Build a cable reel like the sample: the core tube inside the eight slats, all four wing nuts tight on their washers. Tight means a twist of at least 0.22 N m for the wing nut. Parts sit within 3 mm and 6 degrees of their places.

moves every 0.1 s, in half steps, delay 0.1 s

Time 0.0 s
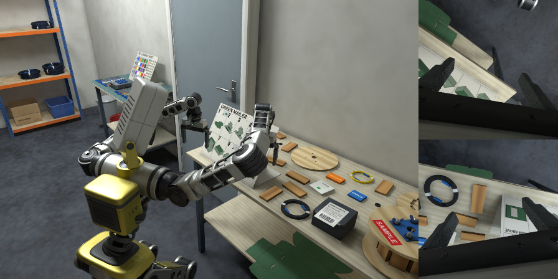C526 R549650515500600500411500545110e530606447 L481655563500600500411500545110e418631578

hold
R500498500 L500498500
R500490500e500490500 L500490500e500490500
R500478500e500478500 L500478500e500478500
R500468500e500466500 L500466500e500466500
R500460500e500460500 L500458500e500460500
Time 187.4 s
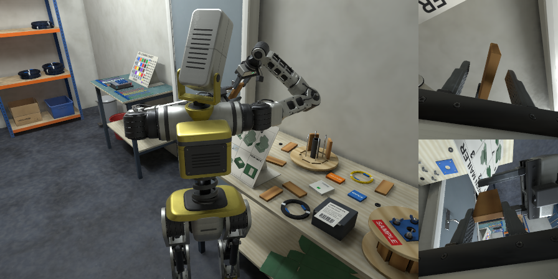C526 R533594593464582545421500438045e604599557 L531604600579500562449443564062e417619564

R512500510
R522498517
R531498522
R540502526499498497500
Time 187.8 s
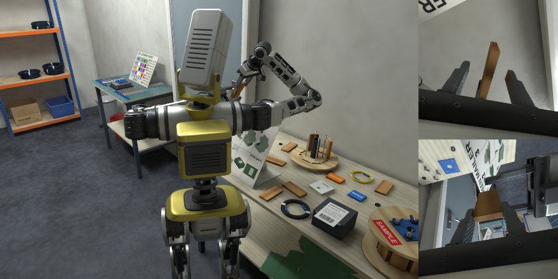C526 R536594596464582545421499438045e605599555 L531604600579500562449443564062e417619564

R552506526499496494500
R563510524497494493500
R570514521497492491500
R575518517496490488500 L500500500503500502500
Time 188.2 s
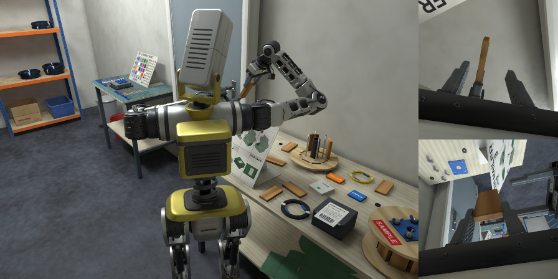C526 R548596601466584542424501435045e609600550 L531604600579500562449443564062e417619564

R576520516494488487500 L500500500508500505500
R577520514494488487500 L500500500514500511500
R575522513495488485500 L499500502519500515500
R577522509495488485500 L499500502523500520500
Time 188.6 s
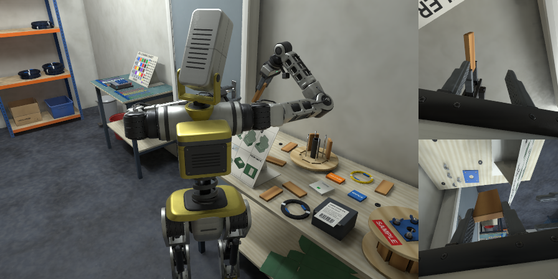C526 R564600604470588536430505429045e612600543 L531603600579500562453435560062e417617565

R577526507493488486500 L500500500526500522500
R574532500493484486500 L501500498528500523500
R571538493492482483500 L498500499528500523500
R567540484492480483500 L498500499530500524500
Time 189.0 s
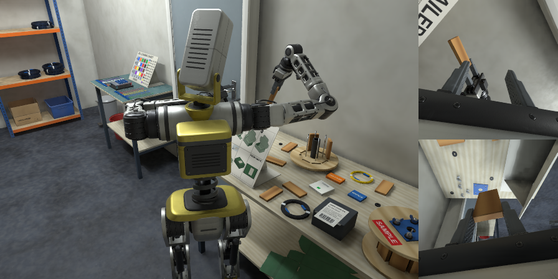C526 R581606605476593528439508421045e615600538 L531604600579500562465418545062e416612566

R563540476489476484500 L501500498530500524500
R562542471489474484500 L501500498528500523500
R563542472488474482500 L500500500528500523500
R563542472488476482500 L499500502529500521500e499466502
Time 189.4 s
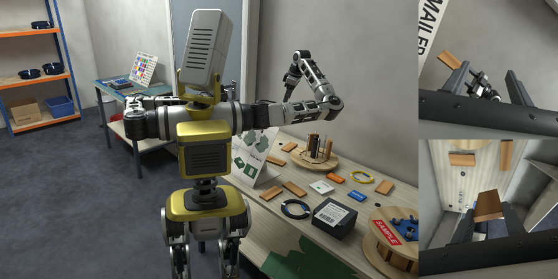C526 R594615600484597517456509411045e617598530 L531604599579500562480405526062e416605567

R563544472489476484500e506486468 L499500502529500521500
R563546476489474484500 L500500500528500523500
R561548480488474485500 L501502498527500525500
R555550488490478486500 L502498501528500523500
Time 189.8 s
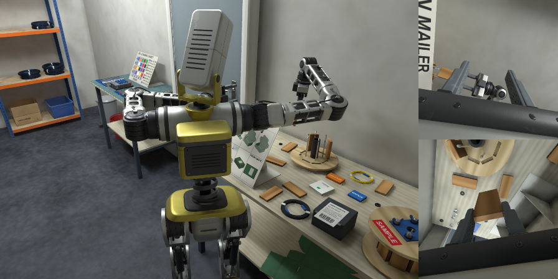C526 R608625594493600507474505404045e619595524 L531604600579500562496400504062e416598567

R548554493492482490500 L500500500528500523500
R534558496494486494500 L500500500528500523500
R521564497496490495500 L500500500528500523500
R510566499 L500500500530500524500e507464497
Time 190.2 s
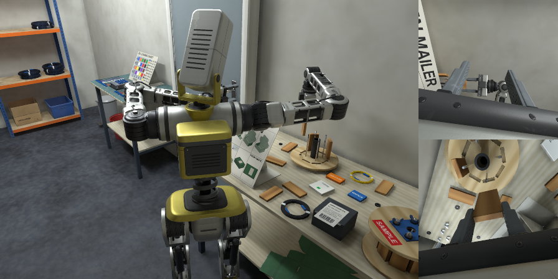C526 R617637593499600500486500401045e619594522 L531604600579500562514402483062e417591567

R503566502 L499500502530500524500e507464497
R500566500 L500500500529500521500e509466497
R498566499 L500502500527500520500
R498564499 L503502499525500521500
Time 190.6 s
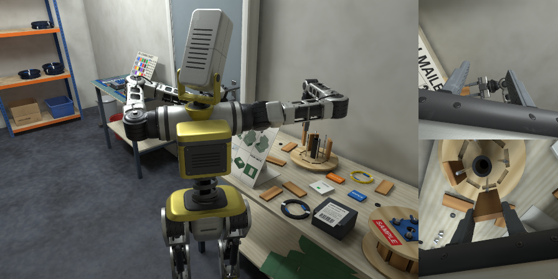C526 R618652593500600500488500401045e619593521 L531604600579500562529412462062e418584566

R499558502 L502500501521500519500
R500548500 L500500500516500513500
R501536498 L500500500509500508500
R499522497
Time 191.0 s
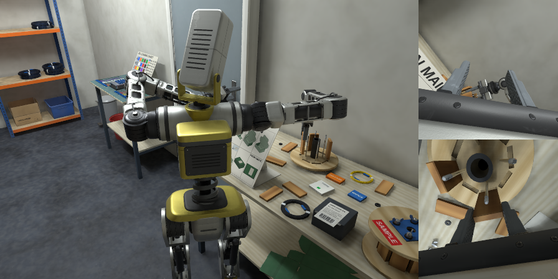C526 R618664593500600500488500401045e619595522 L531604600579500562539422450062e420579565

R498512499 L500498500502500501500
R499506502
hold
R500500500
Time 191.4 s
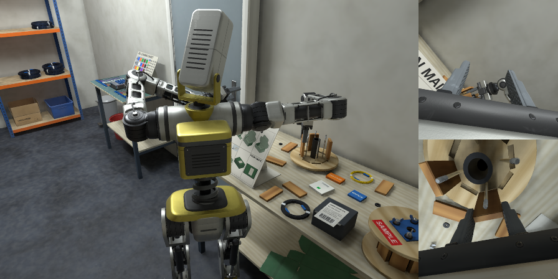C526 R617666593500600500488500401045e619595522 L531604600579500562540424449062e420578565

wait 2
R498500499
R498504499
R498506499
R497508501
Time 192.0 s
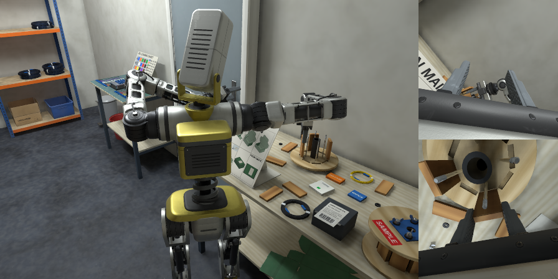C526 R617667592500600500488500401045e619595522 L531604600579500562540423449062e420578565

R498508499
R498506499
hold
hold
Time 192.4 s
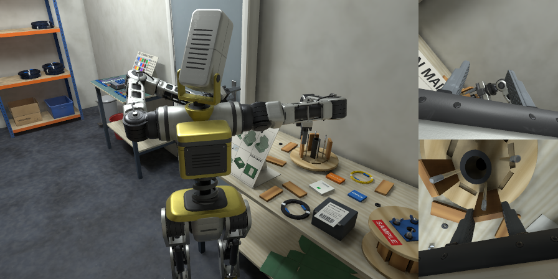C526 R617668592500600500488500401045e619596522 L531604600579500562540423449062e420578565

R500502500
R499502502
R499504502
R499504502
R499508502
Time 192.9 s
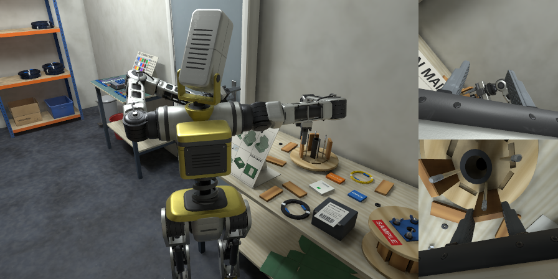C526 R617668592500600500487500401045e619596523 L531604600579500562540423449062e420578565

R500510500
R500512500
R500508500
hold
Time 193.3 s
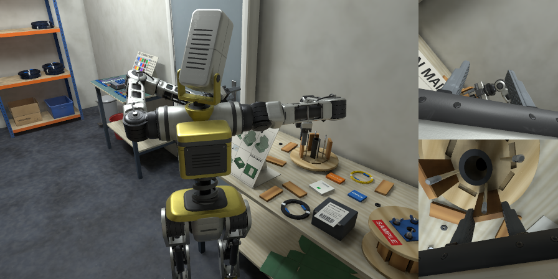C526 R617670592500600500487500401045e619596523 L531604600579500562540423449062e420578565

R500508500
L502502501
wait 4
R499506502
hold
R499504502
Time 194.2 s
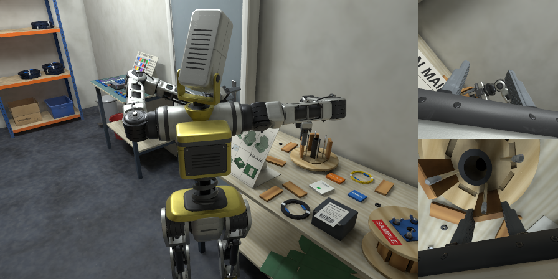C526 R617670592500600500487500401045e619596523 L531604600579500562540423449062e420578565

hold
hold
R500504500500500500514
R500504500500500500513
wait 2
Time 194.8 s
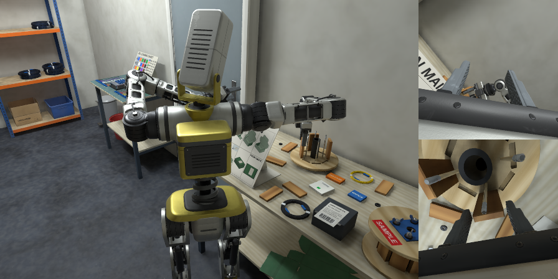C526 R617670593500600500487500401059e619597523 L531604600579500562540423449062e420578565

hold
hold
R500492500
R499484502
R500470500
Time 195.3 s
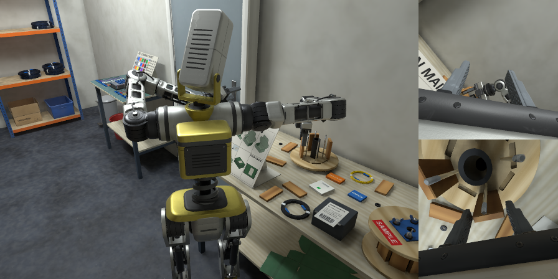C526 R617670592500600500487500401058e619596523 L531604600579500562540423449062e420578565

R500458500
R499448497
R500448493500502500500
R499454480501508503500
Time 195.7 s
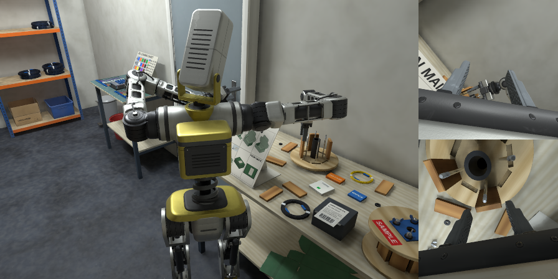C526 R617662592500600500487500401058e619594521 L531604600579500562540423449062e420578565

R497466467501512503500
R497480450501518503500e500464452
R496492436501524503500e496458440
R495498427501530503500e491452432
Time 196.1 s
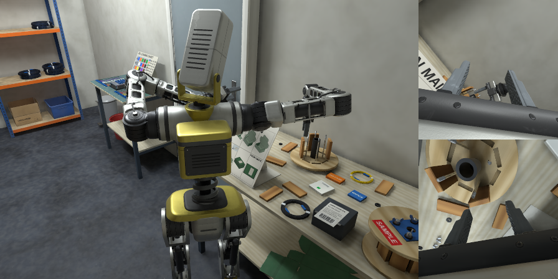C526 R616654586499600500479500402058e619588514 L531604600579500562540423449062e420578565

R495502423501530503500
R495502423502530504500
R496504421501530506500
R496502421501530506500
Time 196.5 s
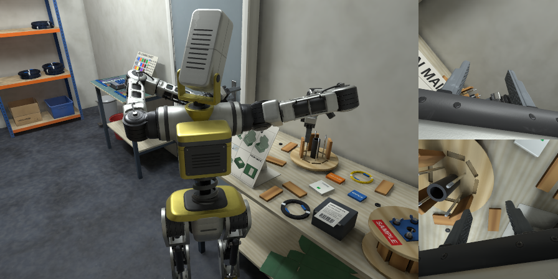C526 R615654569497600502458501409058e616577499 L531604600579500562540423449062e420578565

R495500423501530503500
R491506425501528503500
R486516426501526503500
R483528434501522503500
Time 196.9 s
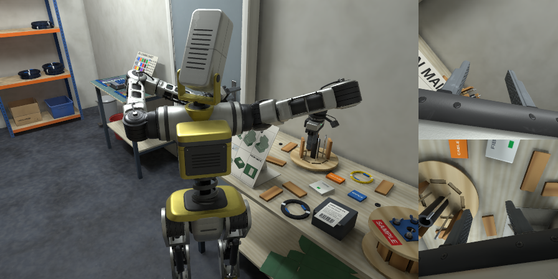C526 R614655553496600504439501421058e610569485 L531604600579500562540423449062e420578565

R479536441501520503500
R474544445499518502500
R471550445500516500500
R471552445500514500500e491498485
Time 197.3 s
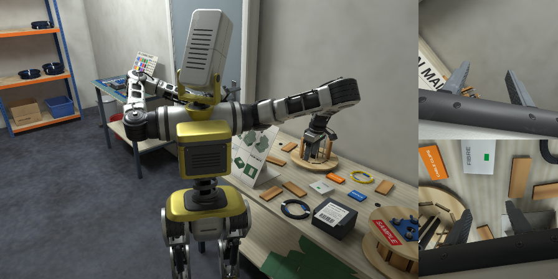C526 R609662540495600506427500431058e604566478 L531604600579500562540423449062e420578565

R470552447500514500500
R472552448502514501500
R472550448500514500500
R474544455500514500500
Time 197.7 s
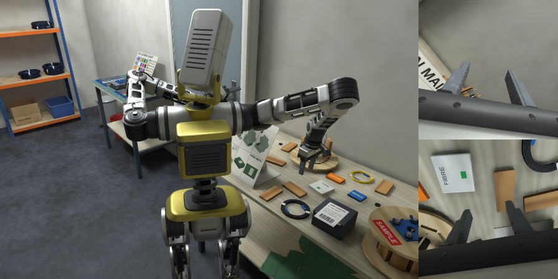C526 R603674528495600507420500440058e603566475 L531604600579500562540423449062e420578565

R479538463500512500500
R484528473499508502500e506506506
R486518484499504502500e507498512
R493508493500502500500e505498508
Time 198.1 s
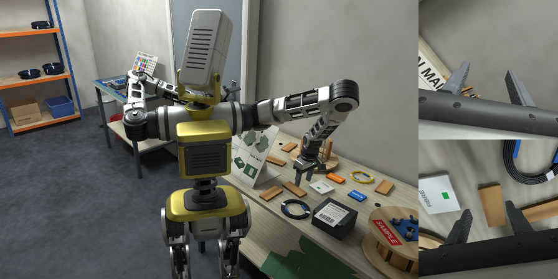C526 R598682520496600508415500447058e604567475 L531604600579500562540423449062e420578565

hold
hold
hold
hold
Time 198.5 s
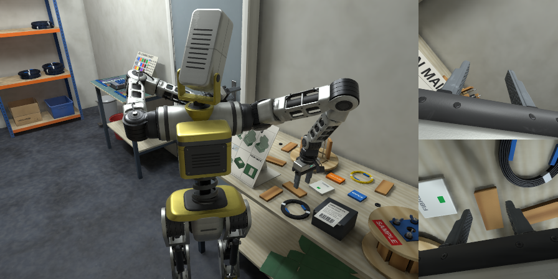C526 R597683519496600508415500448058e604567476 L531604600579500562540423449062e420578565

hold
R503500499
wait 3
R500504500
R502510501
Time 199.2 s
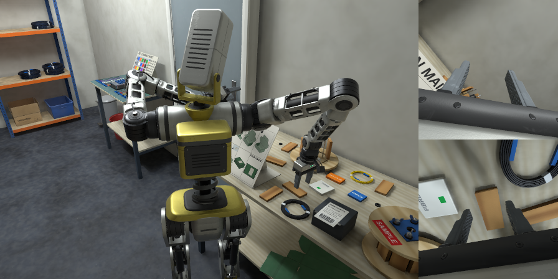C526 R597683519496600508415500448058e604567476 L531604600579500562540423449062e420578565

R502518501
R500526500
R501532498
R501536498
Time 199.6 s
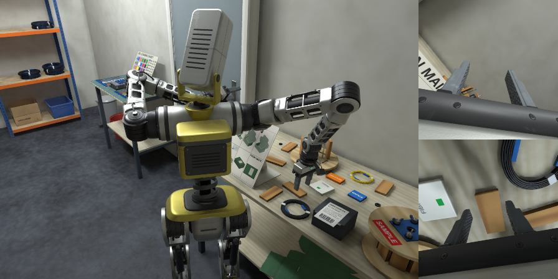C526 R598687519496600508415500448058e606570477 L531604600579500562540423449062e420578565

R500534500
R500530500
R500520500
R500512500
